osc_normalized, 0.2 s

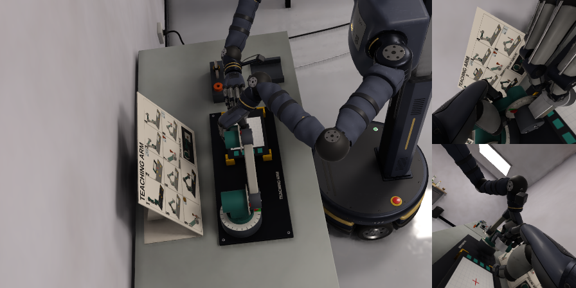R 528 149 140, 0 78 -63, -1 63 78, 51, tips 15 13 124, 22 78 126, 4 81 126, -12 81 122, -28 82 109. L 570 285 155, 0 44 -90, -100 -1 -1, 4, tips 12 -27 122, 22 -50 126, 5 -42 121, -12 -47 122, -27 -57 109. Base. Camera 521 1337 1625, 6 -58 -81, -99 6 -12

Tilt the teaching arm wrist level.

[-0.002, -0.088, 0.095, 0.000, 0.015, -0.016, 0.10, 0.000, 0.000, 0.000, -0.005, 0.007, 0.001, 0.005, 0.000, -0.006, 0.000, 0.000, 0.000, 0.000, 0.000, 0.000, -0.017, 0.007, 0.021, 0.000, 0.000, 0.000, 1.00, 0.003, 0.125, 0.031, 0.016, -0.104, 0.043, 0.000, -0.007, 0.001, 0.000, -0.006, 0.000, -0.003, -0.007, 0.000, 0.000, 0.000, 0.000]
